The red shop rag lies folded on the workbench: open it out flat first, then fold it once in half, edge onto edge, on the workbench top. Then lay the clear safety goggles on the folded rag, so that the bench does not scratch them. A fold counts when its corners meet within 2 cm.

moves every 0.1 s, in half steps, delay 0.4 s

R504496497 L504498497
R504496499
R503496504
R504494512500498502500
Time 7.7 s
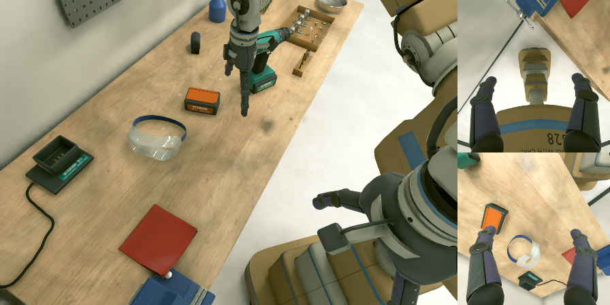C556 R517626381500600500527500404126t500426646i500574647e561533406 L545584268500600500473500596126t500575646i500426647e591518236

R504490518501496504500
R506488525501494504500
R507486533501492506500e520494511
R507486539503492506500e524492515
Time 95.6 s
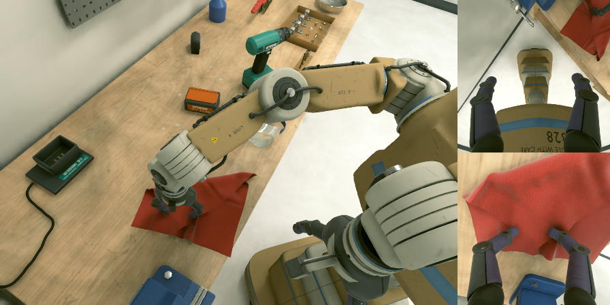C556 R484674317500600500599500488057t500462646i500535647e532589340 L545609268500600500473500596126t500575646i500426647e595538236

R500498500t500494500i500514498
R500496500
Rt500496500i500498501
Rt500499500i500491502
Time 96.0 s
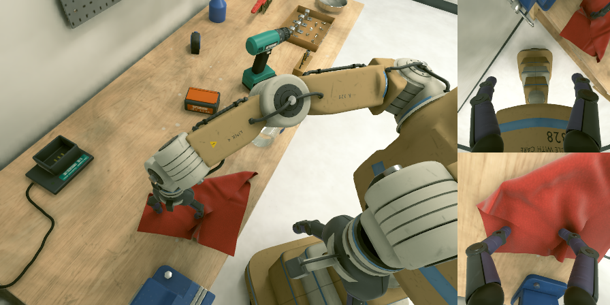C556 R483674317501600500599499488087t500451646i500555646e533590338 L545609268500600500473500596126t500575646i500426647e595538236

Rt500507500i500489502
Rt500517500i500478502
Rt500528497i500462498
Rt500530494i500454492
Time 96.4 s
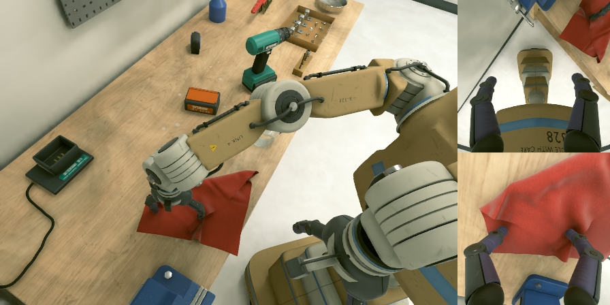C556 R482675317500600500599500488099t500446646i500562645e533591336 L545609268500600500473500596126t500575646i500426647e595538236

Rt500483500i500513499
hold
Ri500531502
Ri500519499
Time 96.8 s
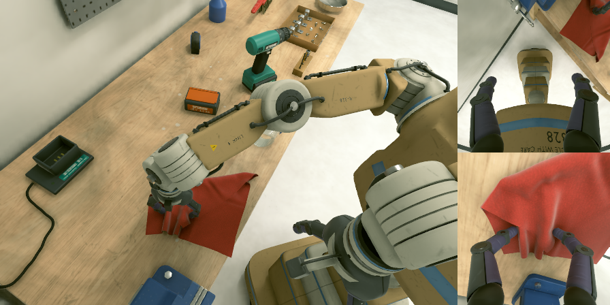C556 R482674317501600500599499488046t500470645i500532646e533591336 L545609268500600500473500596126t500575646i500426647e595538236

Ri500512499
hold
hold
Ri500501500
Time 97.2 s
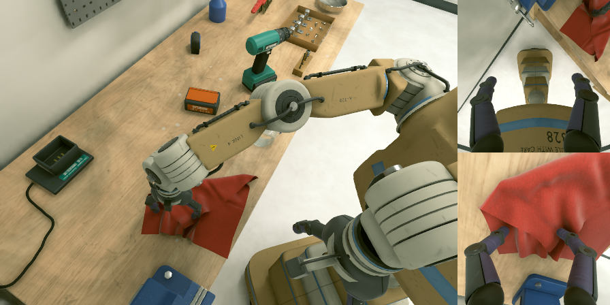C556 R482674317500600500599500488086t500448646i500550647e533591336 L545609268500600500473500596126t500575646i500426647e595538236

Ri500499500
R506494501i500498500
R506486501i500497500
R506476499i500496501
R506462499500498502500i500496501
R506450501500496502500t500504501i500492501
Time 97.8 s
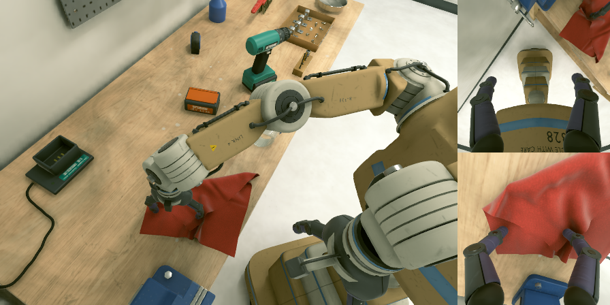C556 R482674317500600500599500488095t500447646i500559646e533591336 L545609268500600500473500596126t500575646i500426647e595538236

R506454501500488502500t500510500i500487500
R504464499501480504500i500488500
R501478496501472506500t500507500i500488500
R499488496499468506500t500504500i500488500
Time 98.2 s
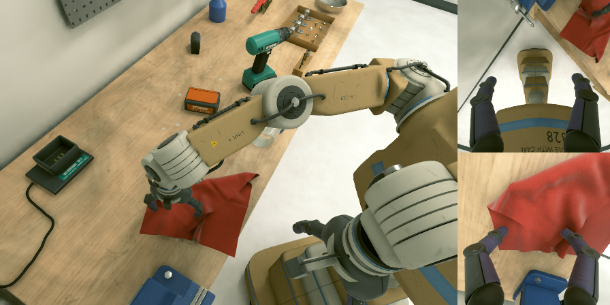C556 R482670317500600500599500489091t500447646i500555646e533588337 L545609268500600500473500596126t500575646i500426647e595538236

R497494496499464508500t500504500i500488500
R497494496501462510500t500508500i500495500
R497492496501464508500t500512500i500495500
R497492496499464508500t500501500i500496499
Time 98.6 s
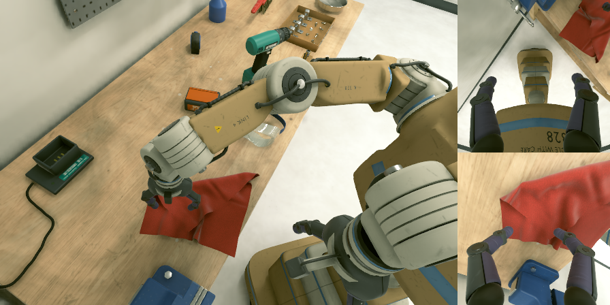C556 R481663316497600500600503503068t500457646i500541647e533582339 L545609268500600500473500596126t500575646i500426647e595538236

R497494496499464508500t500503499i500489498e496500517
R497494496499462508500t500502500i500498500
R497494496501462508500t500507499i500496499
R495494495501464510500t500500501i500502501
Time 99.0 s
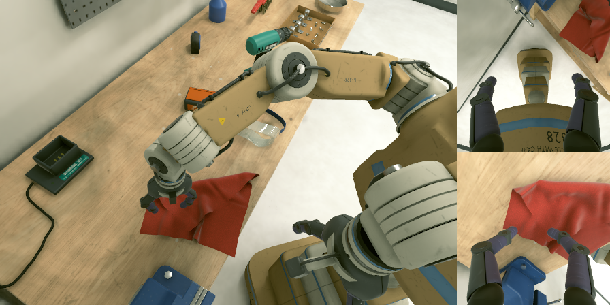C556 R479662316491600499595509529049t500466646i500532647e533579343 L545609268500600500473500596126t500575646i500426647e595538236

R495494495503464510500t500502500i500496500e498506500
R493496495507466509500i500503501
R493498495509466509500t500502500
R493498495511466509500e501510480
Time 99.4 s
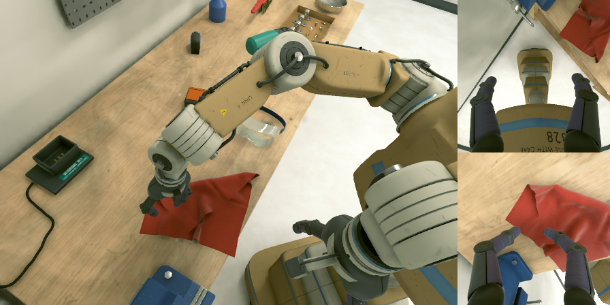C556 R478661315486599496583514554039t500470646i500525646e532577347 L545609268500600500473500596126t500575646i500426647e595538236

R493498495513466508500
R493500495513466508500
R491498493512466511500e500512486
R493498493512466511500
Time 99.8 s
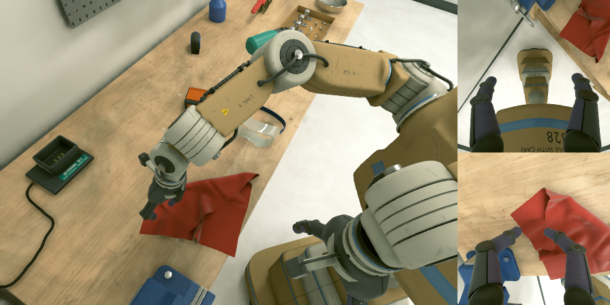C556 R475661314481598496565516574038t500471646i500526646e533577348 L545609268500600500473500596126t500575646i500426647e595538236

R493500495514466510500
R493498495513466508500e501510490
R493498495511466509500
R494500497511470509500
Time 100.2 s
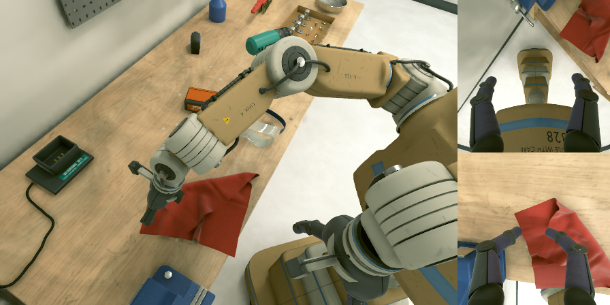C556 R473662313476597499543512589039t500472646i500528647e533578345 L545609268500600500473500596126t500575646i500426647e595538236

R495500497509478507500
R499498496505484503500e499510492
R502496500502492502500
hold
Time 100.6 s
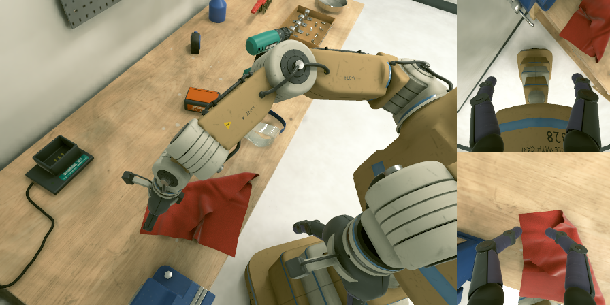C556 R470662312470595501519505598039t500472646i500528647e533579344 L545609268500600500473500596126t500575646i500426647e595538236

R504496499
hold
R504498499i500499500
R502504500500500502500t500504499i500494499
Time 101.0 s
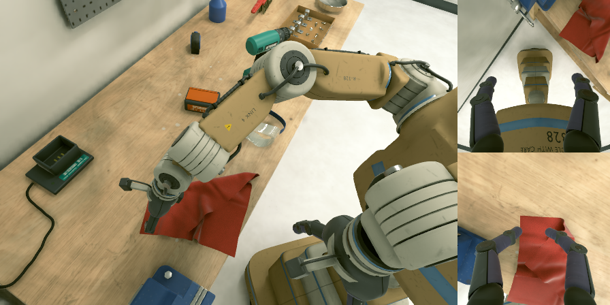C556 R469662312467594502507501600039t500472646i500528647e533580344 L545609268500600500473500596126t500575646i500426647e595539236

R502510500501502504500t500503500i500497500
R500520500501502504500t500503499i500496499
R498528500501502504500t500499500i500501500
R498532500501502506500t500500501
R498530500501502506500t500500501i500501501
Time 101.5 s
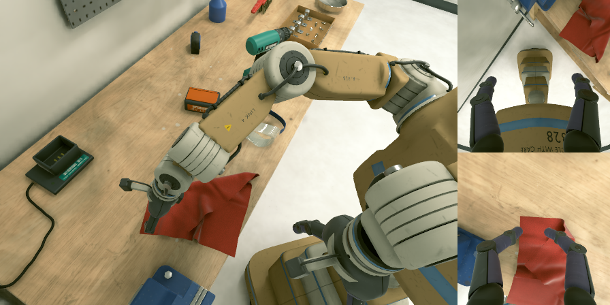C556 R469663312466594502507501600034t500474645i500525646e533580344 L545609268500600500473500596126t500575646i500426647e595539236

R500524500501502506500
R500514498
R502504500
hold
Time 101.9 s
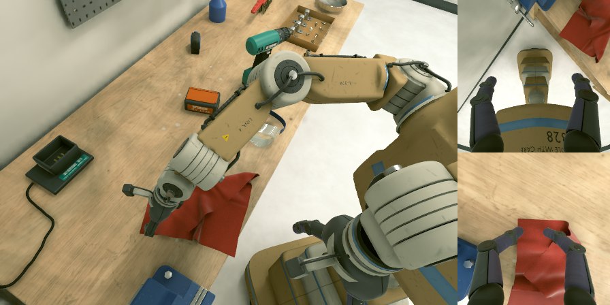C556 R467670312463593503508500600034t500474646i500525646e532584344 L545609268500600500473500596126t500575646i500426647e595539236

hold
hold
R504498499
R504502499502500500500
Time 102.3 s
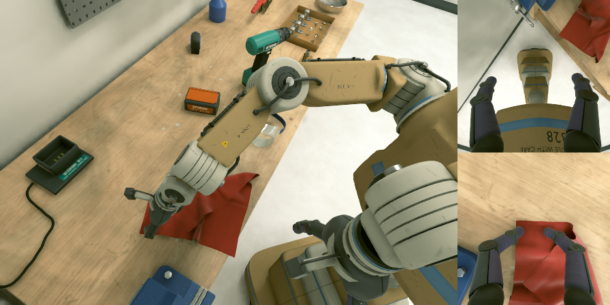C556 R467673312461592503509500600033t500475646i500525647e532587343 L545609268500600500473500596126t500575646i500426647e595539236

R504506501
R504506501
R504506499
R504496499
hold
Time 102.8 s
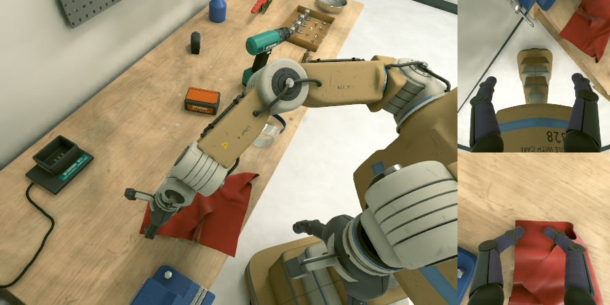C556 R467674312461592504509500600033t500475646i500525647e532587343 L545609268500600500473500596126t500575646i500426647e595539236

hold
hold
hold
hold
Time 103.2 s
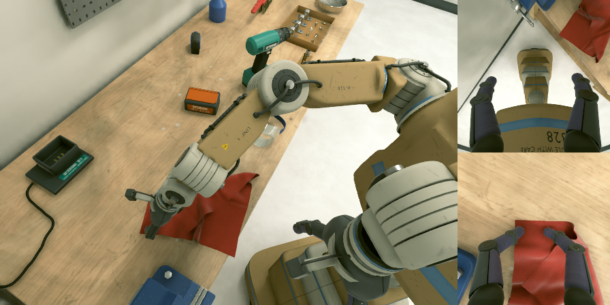C556 R467674312461592504509500600033t500475646i500525647e532588342 L545609268500600500473500596126t500575646i500426647e595539236

hold
R504498501
R502500502
R500500502500502502500
R497500505501502504500
R491500509501504506500
R486500514501506510500
R484500516502506512500i500501500
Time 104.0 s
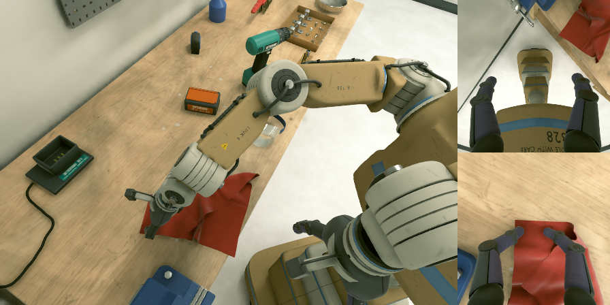C556 R467674312461592504509500600033t500475646i500524647e532588343 L545609268500600500473500596126t500575646i500426647e595539236

R484500518502506512500
R482500519504508512500
R482500517504508512500
R482500515502506512500
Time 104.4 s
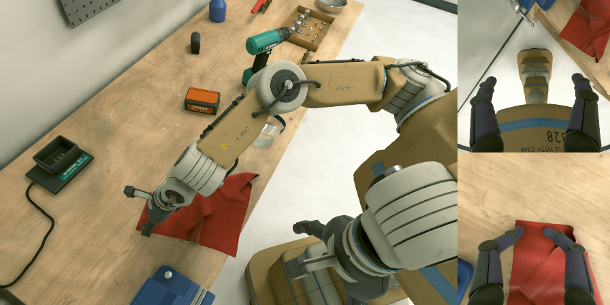C556 R464674314456590506512500599033t500475646i500524647e532588343 L545609268500600500473500596126t500575646i500426647e595539236

R482500517502506512500
R484500516502508512500
R484500516502508512500
R484498516503506510500
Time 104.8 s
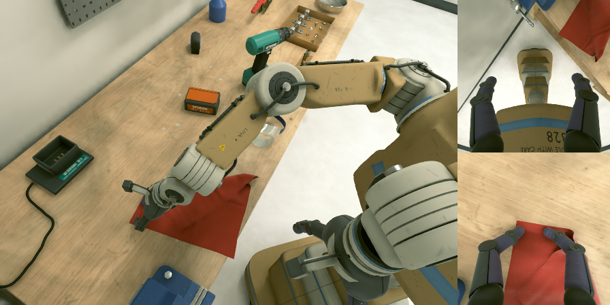C556 R459674318449586509517499598033t500475646i500525647e531589344 L545609268500600500473500596126t500575646i500426647e595539236

R486500514503504510500
R491500509501504508500
R497498506
R498498502500502502500
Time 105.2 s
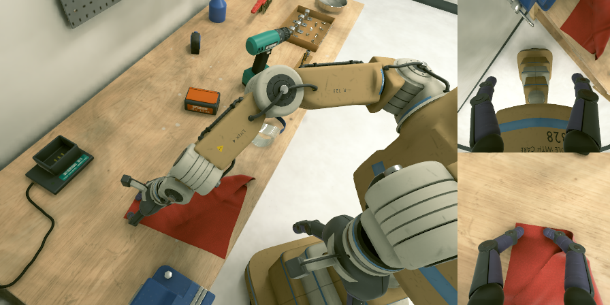C556 R455675321443581513522500597033t500475646i500524646e531591344 L545609268500600500473500596126t500575646i500426647e595539236

hold
R504498499t500499500
hold
hold
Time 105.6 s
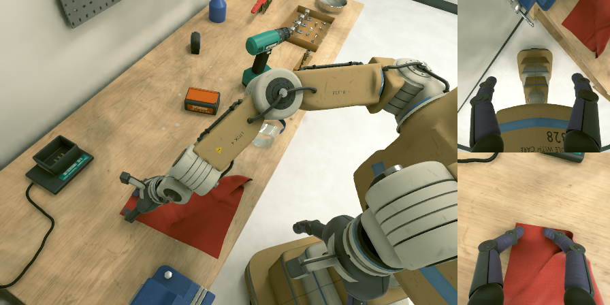C556 R453675323441579515524500597033t500475646i500524646e531592344 L545609268500600500473500596126t500575646i500426647e595539236

R506488499
R510476497t500493500i500507500
R513462494498502500500e499484510
R517456494495506497500e500488512
R520462497489512493500t500499500i500502500
R520476497483518490500
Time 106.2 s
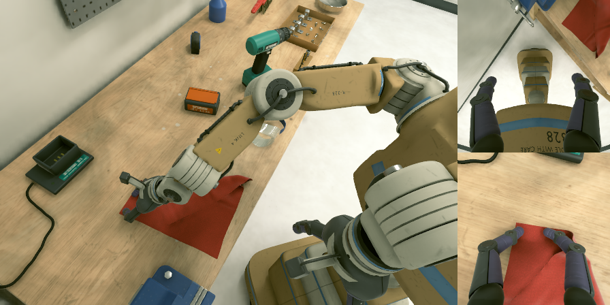C556 R453674323440579515525500597034t500475646i500525647e531592344 L545609268500600500473500596126t500575646i500426647e595539236

R520484497478524489500
R520490499478526487500
R520492499476526485500
R520492499476528485500
